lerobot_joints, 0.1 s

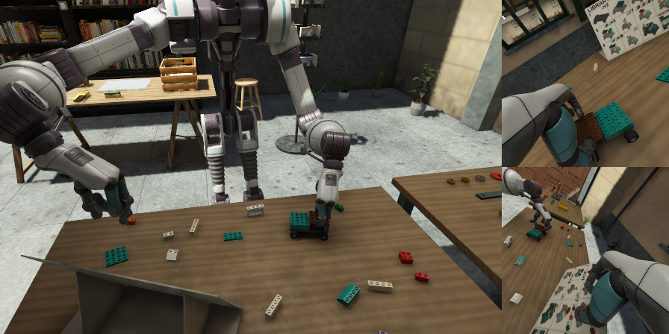R joints 73 55 -61 70 103 -70 -52, 766 -428 318, 0 0 -100, 52 86 0, 26, tips 22 26 153, 22 90 155, 9 54 92. L joints 19 19 -15 101 28 -71 -2, 638 157 64, -3 -7 -100, -93 37 0, 34, tips 23 -21 139, 24 -94 140, 9 -56 78. Torso joints 568. Base. Camera 1313 -267 723, -83 23 -52, 27 96 -1
{"right_j1.pos": 73.4, "right_j2.pos": 55.0, "right_j3.pos": -60.8, "right_j4.pos": 69.8, "right_j5.pos": 102.6, "right_j6.pos": -70.2, "right_j7.pos": -52.2, "right_grip.pos": 22, "right_thumb_x.pos": 21.8, "right_thumb_y.pos": 25.7, "right_thumb_z.pos": 153.2, "right_index_x.pos": 22.2, "right_index_y.pos": 89.9, "right_index_z.pos": 154.7, "right_middle_x.pos": 8.9, "right_middle_y.pos": 54.3, "right_middle_z.pos": 92.4, "left_j1.pos": 18.8, "left_j2.pos": 18.8, "left_j3.pos": -14.6, "left_j4.pos": 101.5, "left_j5.pos": 28.1, "left_j6.pos": -71.1, "left_j7.pos": -2.1, "left_grip.pos": 28, "left_thumb_x.pos": 23.2, "left_thumb_y.pos": -20.9, "left_thumb_z.pos": 138.9, "left_index_x.pos": 23.8, "left_index_y.pos": -93.6, "left_index_z.pos": 139.6, "left_middle_x.pos": 8.7, "left_middle_y.pos": -56.1, "left_middle_z.pos": 78.3, "t1.pos": 568.3, "forward.pos": 0.0, "left.pos": 0.0, "turn_left.pos": 0.0}

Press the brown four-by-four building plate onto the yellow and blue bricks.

{"right_j1.pos": 73.5, "right_j2.pos": 55.1, "right_j3.pos": -60.8, "right_j4.pos": 70.0, "right_j5.pos": 102.6, "right_j6.pos": -70.2, "right_j7.pos": -52.1, "right_grip.pos": 21, "right_thumb_x.pos": 21.8, "right_thumb_y.pos": 25.8, "right_thumb_z.pos": 153.2, "right_index_x.pos": 22.2, "right_index_y.pos": 89.6, "right_index_z.pos": 154.7, "right_middle_x.pos": 8.9, "right_middle_y.pos": 53.9, "right_middle_z.pos": 91.8, "left_j1.pos": 18.8, "left_j2.pos": 18.9, "left_j3.pos": -14.5, "left_j4.pos": 101.8, "left_j5.pos": 28.3, "left_j6.pos": -71.4, "left_j7.pos": -2.1, "left_grip.pos": 16, "left_thumb_x.pos": 23.2, "left_thumb_y.pos": -29.2, "left_thumb_z.pos": 137.6, "left_index_x.pos": 24.5, "left_index_y.pos": -87.1, "left_index_z.pos": 138.9, "left_middle_x.pos": 8.6, "left_middle_y.pos": -56.2, "left_middle_z.pos": 78.2, "t1.pos": 568.1, "forward.pos": 0.0, "left.pos": 0.0, "turn_left.pos": 0.0}
